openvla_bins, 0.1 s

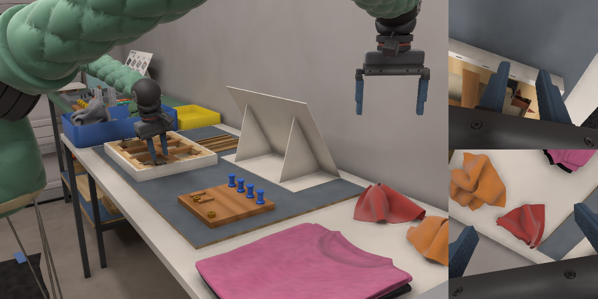R 348 -86 917, 4 95 31, -98 -2 20, 110. L -208 13 1396, 12 88 45, -82 35 -46, 31. Base. Camera 530, -4 -95 -30

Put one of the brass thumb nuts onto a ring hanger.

128 128 128 128 128 128 255 138 132 112 123 125 128 72 128 128 128
